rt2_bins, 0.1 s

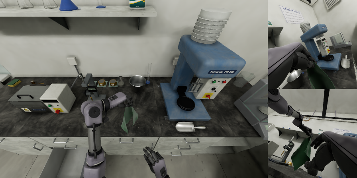R 395 -70 920, 79 57 -22, 26 0 96, 55, tips 15 12 124, 24 81 125, 5 82 125, -11 40 66, -27 38 59. L 592 18 1126, 17 -59 -79, -58 59 -57, 0, tips 11 -47 124, 21 -50 125, 5 -55 127, -12 -43 55, -28 -40 51. Base. Head 0 46. Camera 241 0 1625, 70 0 -72, 0 -100 0

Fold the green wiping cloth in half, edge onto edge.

0 128 128 128 128 128 128 109 128 128 128 128 128 128 128 128 128 128 128 128 128 128 128 128 128 128 128 128 128 255 128 128 128 128 128 128 128 128 128 128 128 128 128 128 128 128 128 128 128 128
